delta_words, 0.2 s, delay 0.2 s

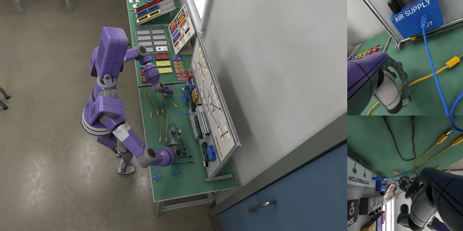R 160 1429 780, 37 -39 84, -43 73 53, 6, tips 18 32 106, 18 62 107, 6 44 74, -10 41 66. L 81 1563 1135, 0 100 0, -76 0 -65, 0, tips 19 -39 107, 22 -52 108, 6 -44 63, -10 -42 56. Base. Camera 1576, 7 85 52, 100 -8 0

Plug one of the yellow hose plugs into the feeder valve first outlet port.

R right 0 open 1t500499500i501501500m500500501r500500500 L left 2 away 4t499493496i498506497m500500500r500500500 B500500500
